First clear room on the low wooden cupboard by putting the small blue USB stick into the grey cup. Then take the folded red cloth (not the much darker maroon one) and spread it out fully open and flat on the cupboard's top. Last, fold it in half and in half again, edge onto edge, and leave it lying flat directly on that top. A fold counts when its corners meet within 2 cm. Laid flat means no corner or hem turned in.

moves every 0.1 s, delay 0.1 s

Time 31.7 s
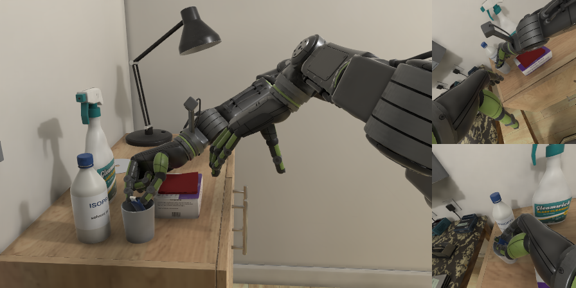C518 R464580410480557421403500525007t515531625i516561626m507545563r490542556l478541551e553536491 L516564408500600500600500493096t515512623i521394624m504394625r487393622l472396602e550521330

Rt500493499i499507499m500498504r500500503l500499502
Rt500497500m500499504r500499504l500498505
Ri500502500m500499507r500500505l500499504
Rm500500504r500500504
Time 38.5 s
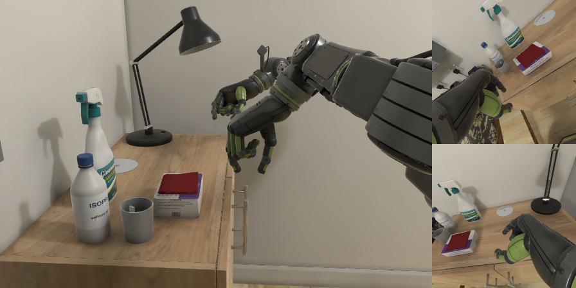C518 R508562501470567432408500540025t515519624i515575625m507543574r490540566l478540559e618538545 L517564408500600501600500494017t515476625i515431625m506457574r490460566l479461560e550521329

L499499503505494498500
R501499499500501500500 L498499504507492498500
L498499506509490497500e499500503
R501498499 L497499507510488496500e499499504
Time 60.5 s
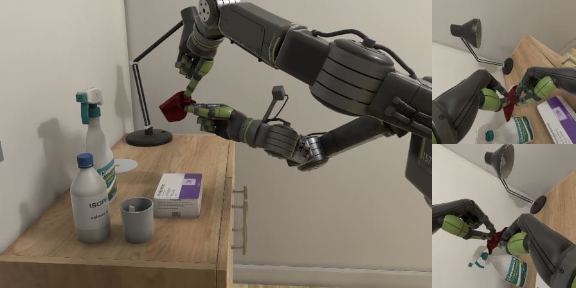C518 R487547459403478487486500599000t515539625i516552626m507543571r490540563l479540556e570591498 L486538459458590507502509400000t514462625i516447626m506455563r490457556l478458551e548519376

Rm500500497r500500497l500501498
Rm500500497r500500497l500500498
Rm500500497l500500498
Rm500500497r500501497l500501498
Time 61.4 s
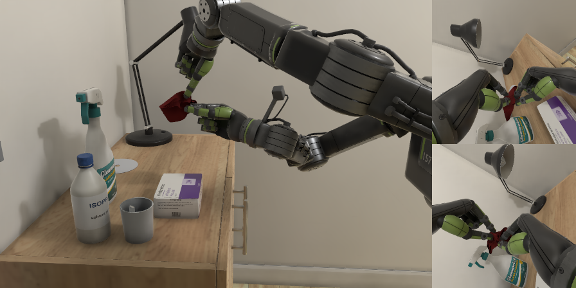C518 R487547459403478487486500599000t515540625i516552626m507545563r490541556l478542551e570591498 L486538459458590507502509400000t514462625i516447626m506455563r490457556l478458551e548519376

hold
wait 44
R502502498500499498500e502504499 L502494500500500501500
R502504497501497496500e505508498 L503490501501500502500
R503505496501497496500e506509498 L504487502502500503500
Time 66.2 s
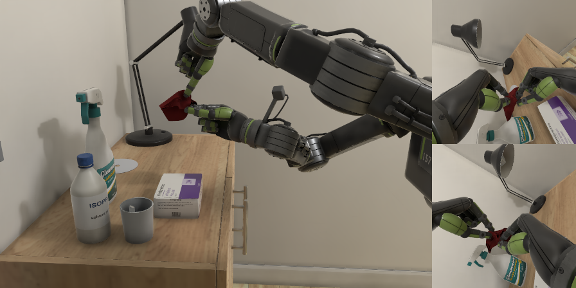C518 R487548459403480485485500599000t515540625i516552626m507545563r490543556l478542551e570591498 L486536460457590507502509400000t514462625i516447626m506455563r490457556l478458551e549518377

R503506495501497496500e505507498 L503487502502499504500
R502506495501497495500 L503488502501499504500
R502507496501497495500 L503488501501500503500
R502506497501497495500 L503487502502500503500
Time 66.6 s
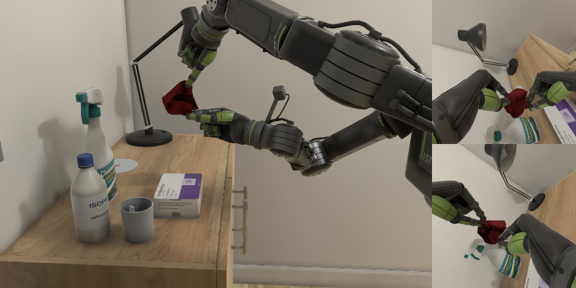C518 R488551457403487481480500598000t515540625i516552626m507545563r490543556l478542551e572594498 L487531461452587509502511401000t514462625i516447626m506455563r490457556l478458551e549516376

R503506496501497495500 L503487502502500504500
R503506496501498495500 L503488501502500504500
R502505496501498495500 L503489501501499503500
R501502497 L502492500
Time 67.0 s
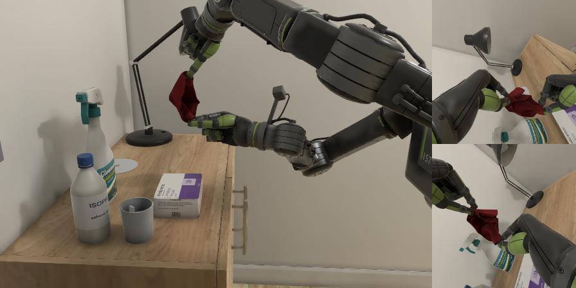C518 R489555456403495477477500597000t515540625i516552626m507545563r490543556l478542551e573595499 L487526462448585511502513401000t514462625i516447626m506455563r490457556l478458551e550514375

R501500499
hold
hold
hold
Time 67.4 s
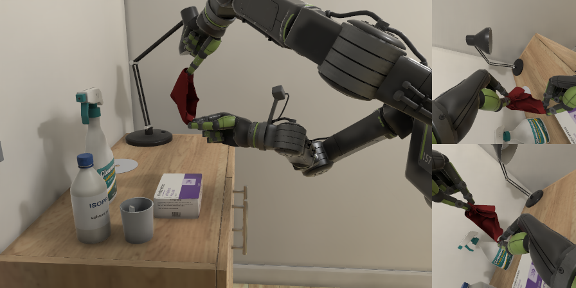C518 R489556455403496476476500597000t515540625i516552626m507545563r490543556l478542551e573595499 L488525463447584510502513401000t514462625i516447626m506455563r490457556l478458551e551513376

hold
R501494509503497496500 L501500496502501500500
R501489519505493493500 L501501494504501499500
R502485524506491491500e509479535 L501501492505500498500e497500486
R502483526507490490500t502514495e510474538 L501501492505500498500e498498485
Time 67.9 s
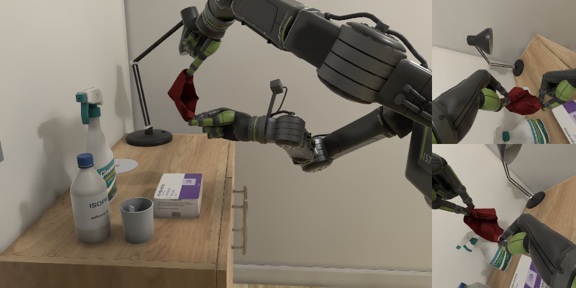C518 R489554459404502471471498596000t514540625i516552626m507545563r490543556l478542551e575592504 L488526462448584513501516401000t514462625i516447626m506455563r490457556l478458551e550514373

R502479525508489489500e510471535 L501501490505501498500
R501477522508489489500e509469530 L501502490505501497500
R500477517509489490500 L501503490505501497500
R499477513510489491500 L501502491506501497500
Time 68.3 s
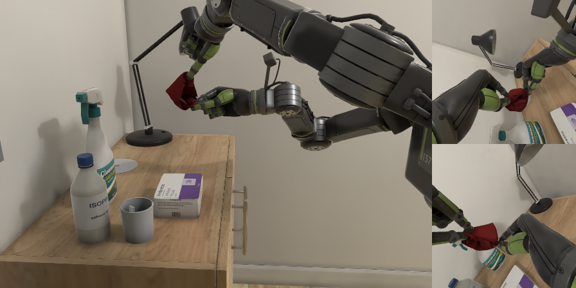C518 R489547470412521458456493589000t514540625i516552626m507545563r490543556l478542551e579580519 L488527458451585519501523403000t514462625i516447626m506455563r490457556l478458551e548514366

R500477510510488492500 L501503491506501497500
R499477508510488492500 L500503491505501498500
R499475507510488492500 L501504491505501498500
R499474505510488493500 L501504492505501498500
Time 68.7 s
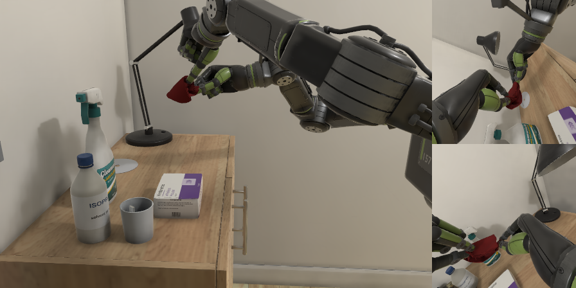C518 R489538475424539448440487579000t514540625i516552626m507545563r490543556l478542551e580568527 L488529455454585527501531405000t514462625i516447626m506455563r490457556l478458551e546518359

R499472505511488493500 L501504491505501497500
R499473505511489493500e493471500 L501504492505501497500
R499474504510489493500 L500503493505501498500
R499477503509490494500 L501502494504501499500
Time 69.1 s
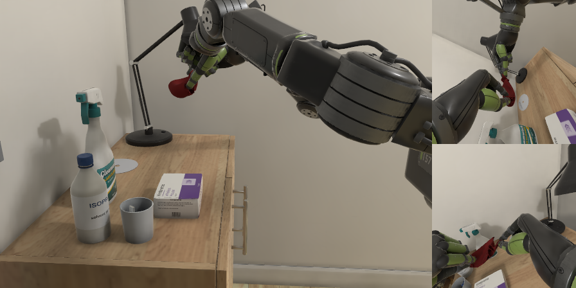C518 R488527477439555443425483564000t514541625i516552626m507545563r490543556l478542551e578556528 L488531452458584534501538408000t514462625i516447626m506455563r490457556l478458551e545522353

R500486501505494496500
L501500498
hold
L501499499
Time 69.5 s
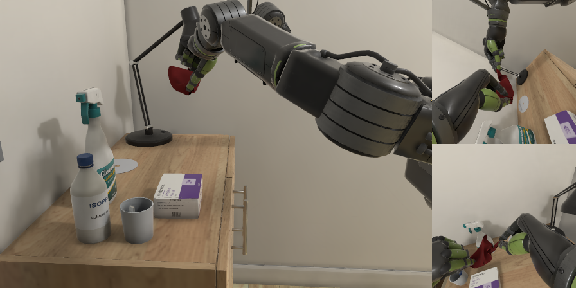C518 R488521478448563442418483555000t514541624i516552626m507545563r490543556l478542551e576550526 L488532451459583537501541409000t514462625i516447626m506455563r490457556l478458551e544524351

hold
Lt502486496i502515495
Lt502495498i501505498m500501503r500502502l501501502
Lt501509500i499490500m500501506r500501504l501501503
Lt501517499i499482499m500502509r500502509l501502507
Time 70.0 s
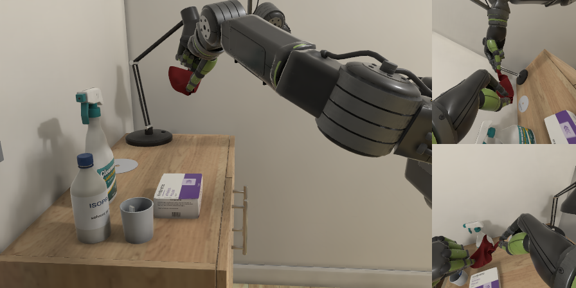C518 R488522478448563443418483555000t514541624i516552626m507545563r490543556l478542551e576550526 L488532451459583537501541409000t514462625i516446626m506456564r490458557l478459552e544524351

Lt501518499i499480500m500500505
Lt500511499i499488499m500500502l500501504
Lt500503500i500497500m500500502r500500502l500500502
Lm500500503
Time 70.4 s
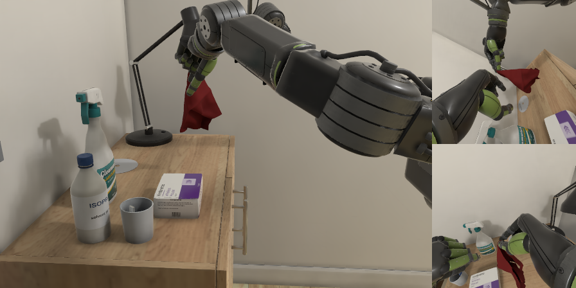C518 R488522478448563443418483555000t514541624i516552626m507545563r490543556l478542551e576550526 L488532451459583537501541409022t515479624i515427625m506457571r490459565l479461558e544524351

Ll500500501
hold
hold
hold
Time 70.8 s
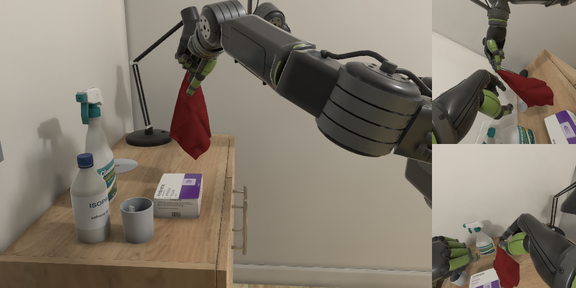C518 R488522478448563443418483555000t514541624i516552626m507545563r490543556l478542551e576550526 L488532451459583537501541409021t515479624i515428626m506457574r490459566l478461559e544524351

hold
hold
hold
hold
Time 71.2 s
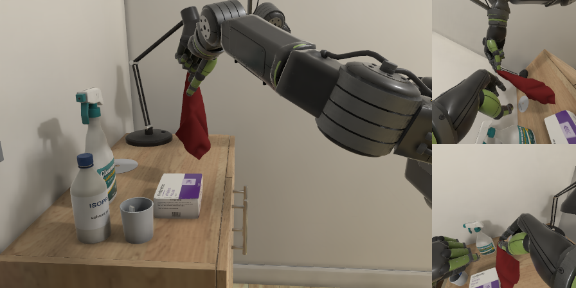C518 R488522478448563443418483555000t514541624i516552626m507545563r490543556l478542551e576550526 L488532451459583537501541409021t515479624i515428626m506457574r490459566l478461560e544524351

hold
hold
hold
hold
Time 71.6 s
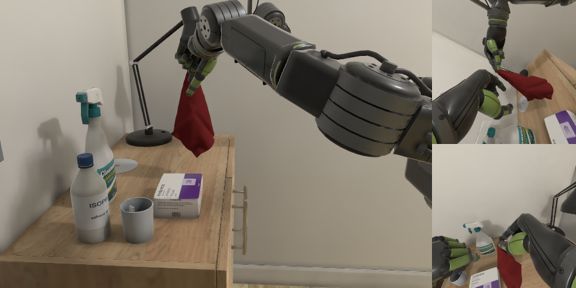C518 R488522478448563443418483555000t514541624i516552626m507545563r490543556l478542551e576550526 L488532451459583537501541409021t515479624i515428626m506457574r490459566l478461560e544524351

hold
hold
hold
hold
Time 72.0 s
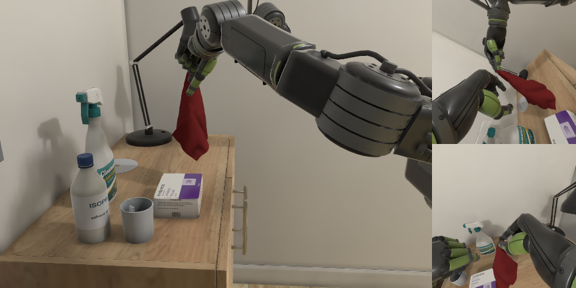C518 R488522478448563443418483555000t514541624i516552626m507545563r490543556l478542551e576550526 L488532451459583537501541409021t515479624i515428626m506457574r490459566l478461560e544524351

hold
hold
hold
hold
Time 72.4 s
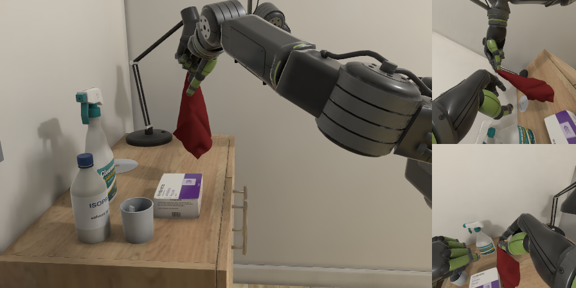C518 R488522478448563443418483555000t514541624i516552626m507545563r490543556l478542551e576550526 L488532451459583537501541409021t515479624i515428626m506457574r490459566l478461560e544524351

hold
hold
hold
hold
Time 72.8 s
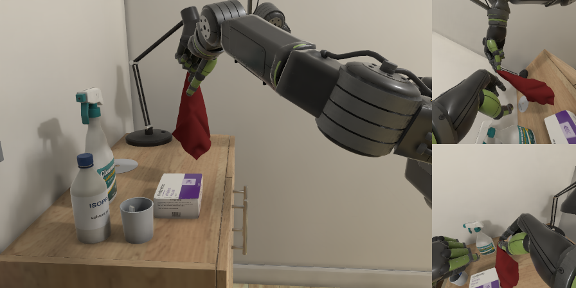C518 R488522478448563443418483555000t514541624i516552626m507545563r490543556l478542551e576550526 L488532451459583537501541409021t515479624i515428626m506457574r490459566l478461560e544524351

hold
hold
hold
hold
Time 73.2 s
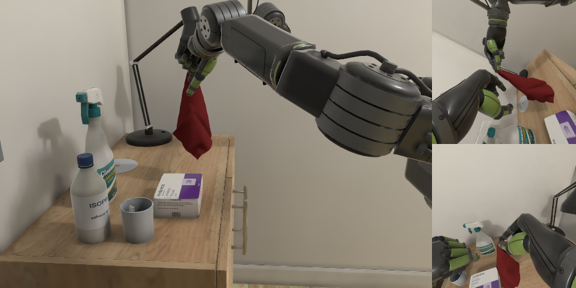C518 R488522478448563443418483555000t514541624i516552626m507545563r490543556l478542551e576550526 L488532451459583537501541409021t515479624i515428626m506457574r490459566l478461560e544524351

hold
hold
hold
hold
hold
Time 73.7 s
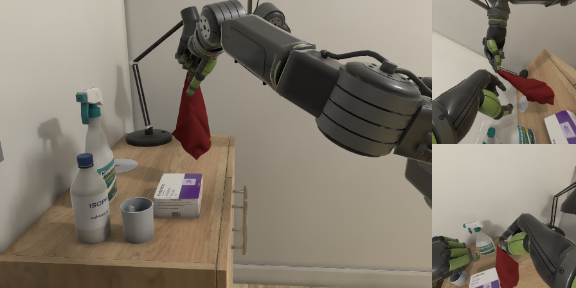C518 R488522478448563443418483555000t514541624i516552626m507545563r490543556l478542551e576550526 L488532451459583537501541409021t515479624i515428626m506457574r490459566l478461560e544524351

hold
hold
hold
hold
hold
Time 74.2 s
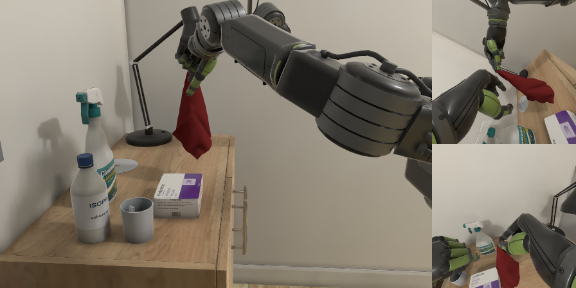C518 R488522478448563443418483555000t514541624i516552626m507545563r490543556l478542551e576550526 L488532451459583537501541409021t515479624i515428626m506457574r490459566l478461560e544524351

hold
hold
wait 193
R501498496501494500500 L499503492502498491500t500502500i500498500
R501497492501488500500 L498507484504496482500
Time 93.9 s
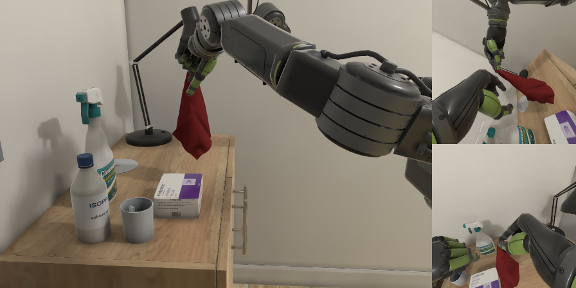C518 R488522478449563442418483554000t513541624i516552626m507545563r490543556l478542551e576550526 L488532451460584537501541409021t515479624i515428626m506457574r490459566l478461560e544524351

R500497491501485500500 L496509480505495478500
R500497491501485500500 L497509480505495477500
R500497491501486500500 L497510481505495477500
R501497491501486500500 L497510481505494477500
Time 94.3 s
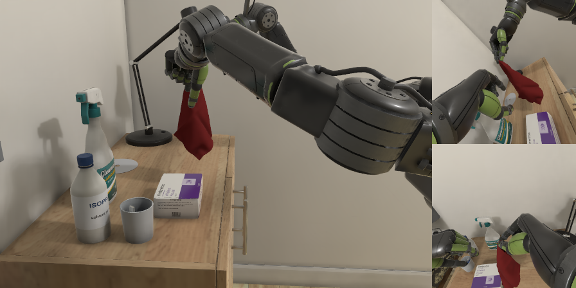C518 R488521474463565434408482535000t513541624i516552626m507545563r490543556l478542551e575551525 L487537443486590542523544413024t515480624i515426626m506457574r490459566l478461560e543528348

R501497491501486500500 L497511482505495477500
R501497490501485500500 L497512482505495477500
R501497490501485500500 L497513484506495478500
R501498490501486500500 L497513485507494478500
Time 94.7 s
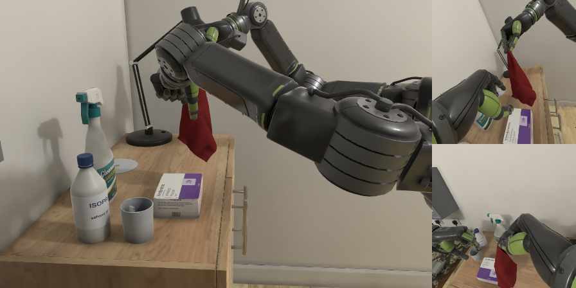C518 R489521470478566428402482513000t513541624i516552626m507545563r490543556l478542551e572550523 L487542436514586550544539420024t515480624i515426626m506457574r490459566l478461560e543533345

R501498490501486500500 L498513487507493479500
R501498490501486500500 L498513488508493479500
R501497490501486500500 L498513489509493479500
R501498489501485500500 L498514489509493479500e501513489
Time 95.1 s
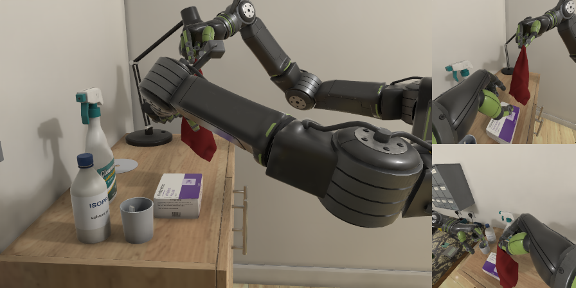C518 R490520466494567426402482492000t513541624i516552626m507545563r490543556l478542551e568549518 L486548431534571562564531429024t515480624i515426626m506457574r490459566l478461560e542540341

R501498488501485500500e494495491 L499515490509493479500e503504487
R502497489501486501500e489490486 L500516490509493479500e503499487
R502498490501486500500 L500516491509493479500e503500489
R502498489501486500500 L499514491508493479500e503500491
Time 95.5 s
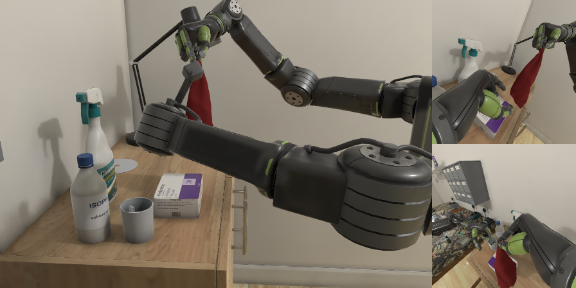C518 R490520462510568427406482470000t513541624i516552626m507545563r490543556l478542551e563545513 L486554428546548575578517440024t515480624i515426626m506457574r490459566l478461560e544543335

R501498489501487500500 L499515490508493480500e503500491
R501498490501489500500 L500514491508493482500e503501491
R501498494500493500500 L500508495505495489500e501500496
R502499498 Le499501501
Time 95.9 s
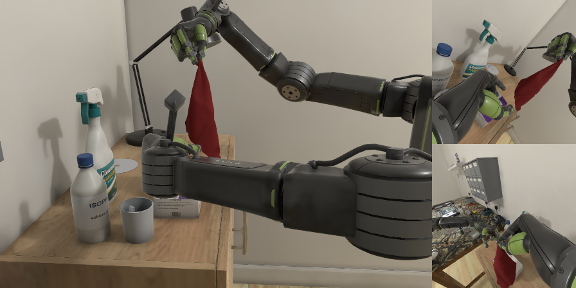C518 R491520458523569431413483453000t513541624i516552626m507545563r490543556l478542551e559540505 L485560424548525584587500450024t515480624i515426626m506457574r490459566l478461560e545543331

hold
hold
hold
L501499499
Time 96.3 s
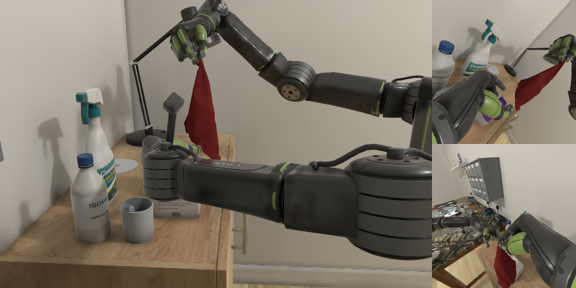C518 R491520458524568431414483453000t513541624i516552626m507545563r490543556l478542551e558539504 L485560425548524584587500451024t515480624i515426626m506457574r490459566l478461560e545543330

hold
hold
hold
hold
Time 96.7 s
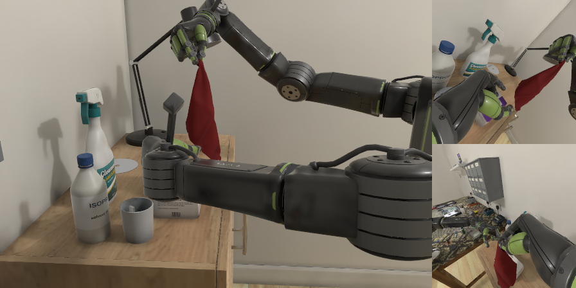C518 R491520458524568431414483453000t513541624i516552626m507545563r490543556l478542551e558539504 L485560425548524584587500451024t515480624i515426626m506457574r490459566l478461560e545543330

hold
hold
R501497496501498502500 L499501499504501497500t500495500i500506500
R501496493501496503500 L498502498507501495500e497509507
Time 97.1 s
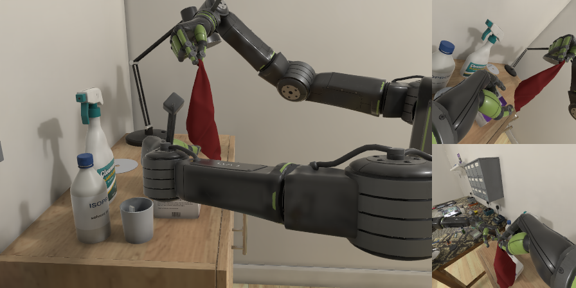C518 R491520458524569431414482452000t513541624i516552626m507545563r490543556l478542551e558539504 L485560424548524584587500450024t515480624i515426626m506457574r490459566l478461560e545543330

R500495490501495504500 L497503497508500495500t500495500i500506500
R500494489500494504500 L497502497508500496500i500504499
R501494487501493505500 L497503497508501496500t501490498i501511497m500500498r500500498l501500498
R501493487501493506500 L496502497508501495500t500498499i500503499m499500500r500501500l501500500
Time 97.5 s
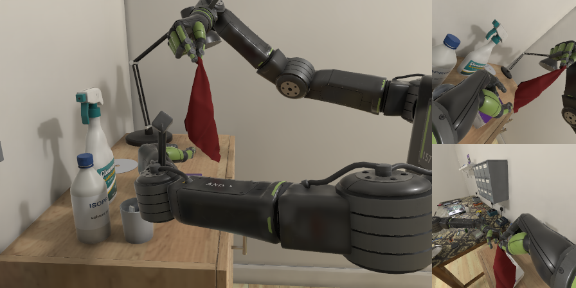C518 R491518454526571434419478445000t513541624i516552626m507545563r490543556l478542551e557537501 L483561424550510586586500449015t515475624i516433625m506457574r490459566l478461559e545547332

R500493487501493506500 L497502498508500495500t500494499i500506499m500500499r500500499l500500499
R500493488501494505500 L497503498508500495500t499504501i499494501m500500502r500500501l500500501
R501494489501494505500 L497502498508501495500i499495501
R502495490500495504500 L497502498508501495500m500500501
